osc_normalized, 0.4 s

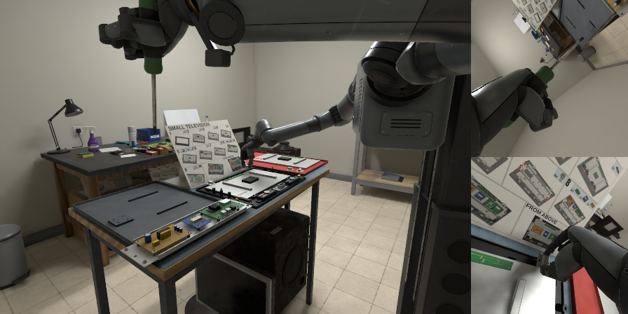R 585 -423 45, 2 0 -100, 83 -55 2, 10, tips 17 27 124, 25 62 125, 6 45 63, -14 43 56. L 514 492 453, 88 45 -12, -44 89 13, 0, tips 23 -36 94, 25 -44 66, 6 -38 65, -13 -38 60. Base. Camera 202 795 370, 34 -92 -22, -94 -34 -1

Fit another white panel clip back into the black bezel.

[0.001, 0.001, -0.010, 0.000, 0.000, 0.000, 1.00, -0.009, -0.005, 0.002, 0.000, 0.000, 0.000, 0.000, 0.000, 0.000, 0.000, 0.000, 0.000, 0.000, 0.000, 0.000, 0.000, 0.000, 0.000, 1.00, 0.000, 0.000, 0.000, 0.000, 0.000, 0.000, 0.000, 0.000, 0.000, 0.000, 0.000, 0.000, 0.000, 0.000, 0.000]
